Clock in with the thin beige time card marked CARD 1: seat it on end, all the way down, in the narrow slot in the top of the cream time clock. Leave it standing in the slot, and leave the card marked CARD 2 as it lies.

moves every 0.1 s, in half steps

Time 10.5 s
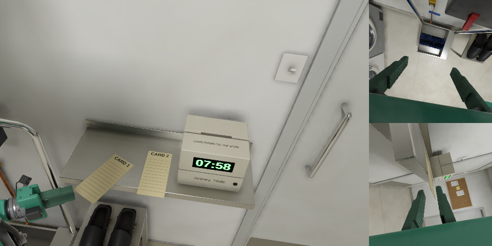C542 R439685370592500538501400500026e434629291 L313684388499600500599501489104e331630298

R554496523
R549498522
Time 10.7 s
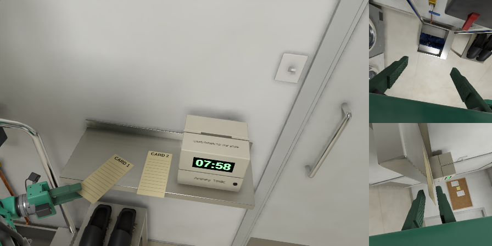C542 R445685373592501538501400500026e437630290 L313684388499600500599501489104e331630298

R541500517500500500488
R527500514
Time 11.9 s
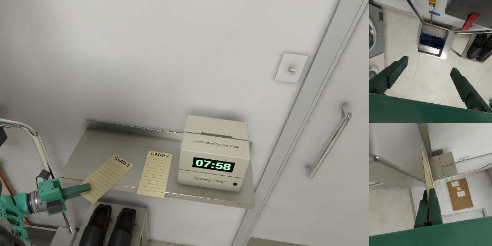C542 R450685375592501538501400499000e440630289 L313684388499600500599501489104e331630298

hold
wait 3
R498500501
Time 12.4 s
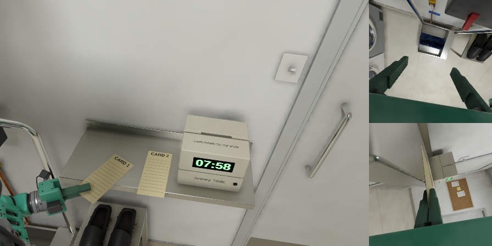C542 R450685375592501538501400499000e440630289 L313684388499600500599501489104e331630298

hold
R498500501
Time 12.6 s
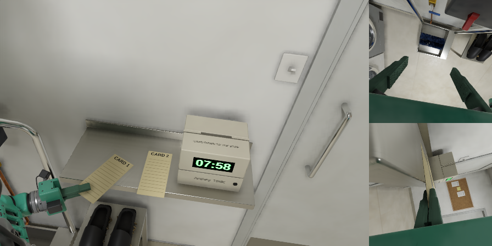C542 R450685375592501538501400499000e440630289 L313684388499600500599501489104e331630298

hold
hold
R501484497497500502500
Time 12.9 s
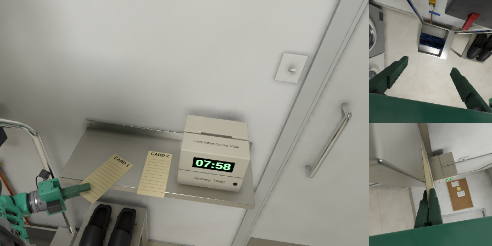C542 R450685375592501538501400499000e440630289 L313684388499600500599501489104e331630298

R504464495490498504500
R511438491483496506500
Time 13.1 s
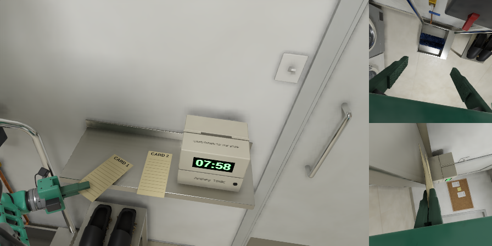C542 R450682375592504539503400503000e442631286 L313684388499600500599501489104e331630298

R516418492478494506500
R526402496475494509500
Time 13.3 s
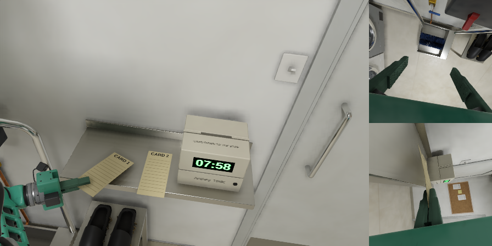C542 R451673374591510540505401511000e448631279 L313684388499600500599501489104e331630298

R535390500470492509500
R546386502469492510500
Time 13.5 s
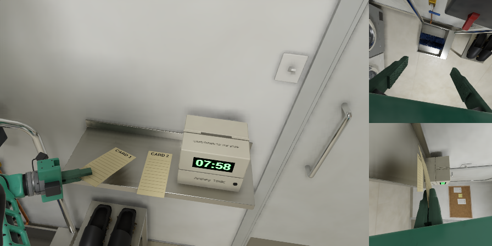C542 R455662373589517542509403522000e453630272 L313684388499600500599501489104e331630298

R556386503469492510500
R566392508469494510500
